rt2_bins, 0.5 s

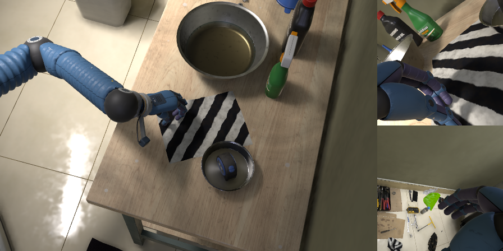R 688 103 1106, 0 0 -100, 100 0 0, 116, tips 15 -27 139, 23 111 142, 6 111 142, -11 111 137. L 244 951 901, -1 17 -99, 4 -99 -17, 26, tips 15 -21 144, 23 -62 142, 6 -62 142, -10 -63 137. Camera 746 693 2107, -35 22 -91, 47 88 4

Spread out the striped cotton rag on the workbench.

0 128 128 128 128 128 128 0 128 128 128 128 128 128 128 128 128 128 128 128 129 111 128 128 128 135 195 128 129 128 128 128 128 128 128 128 128 128 128
